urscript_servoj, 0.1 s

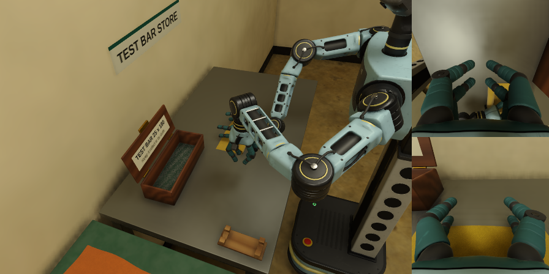R joints 87 -14 -141 76 -163 79 48, 587 48 38, 98 -1 -20, -1 -100 0, 79, tips 19 -48 131, 19 48 131, -19 60 128, -19 -60 129. L joints 62 64 -61 112 -100 98 44, 439 280 104, 0 1 -100, 100 -1 0, 18, tips 19 17 131, 19 -17 131, -19 -17 131, -19 17 131. Torso joints 656. Base. Camera 222 992 849, 33 -68 -66, -92 -39 -7
servoj([1.5116, -0.2422, -2.4532, 1.3267, -2.8535, 1.3848, 0.8381]) # right
rq_move(74) # right
set_thumb([0.019, -0.048, 0.131]) # right
set_index([0.019, 0.048, 0.131]) # right
set_middle([-0.019, 0.060, 0.128]) # right
set_ring([-0.019, -0.060, 0.129]) # right
servoj([1.0880, 1.1090, -1.0711, 1.9564, -1.7477, 1.7085, 0.7749]) # left
rq_move(214) # left
set_thumb([0.019, 0.017, 0.131]) # left
set_index([0.019, -0.017, 0.131]) # left
set_middle([-0.019, -0.017, 0.131]) # left
set_ring([-0.019, 0.017, 0.131]) # left
set_torso([0.656])
set_base([0.000, 0.000, 0.0000])

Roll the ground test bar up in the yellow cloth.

servoj([1.4713, -0.2543, -2.4774, 1.1612, -2.8783, 1.2733, 0.8259]) # right
set_middle([-0.019, 0.049, 0.130]) # right
set_ring([-0.019, -0.049, 0.131]) # right
servoj([1.0889, 1.1064, -1.0714, 1.9519, -1.7475, 1.7098, 0.7731]) # left
rq_move(213) # left
set_thumb([0.019, 0.018, 0.131]) # left
set_middle([-0.019, -0.017, 0.130]) # left
set_ring([-0.019, 0.018, 0.131]) # left
set_base([0.000, 0.000, 0.0002])
